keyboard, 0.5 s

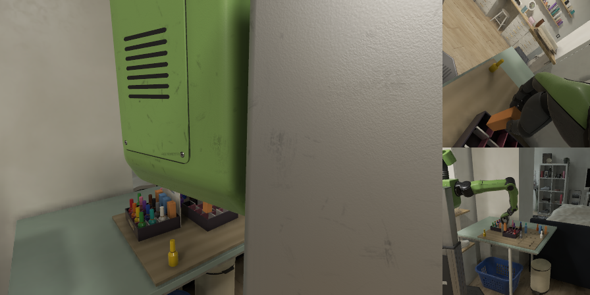R -44 334 791, -21 97 15, -72 -5 -69, 20, tips 15 29 125, 24 65 125, 6 64 125, -10 43 56. Base. Camera 1310, 0 22 98, 100 0 0

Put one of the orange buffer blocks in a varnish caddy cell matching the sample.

> f3 i1 l1 x15
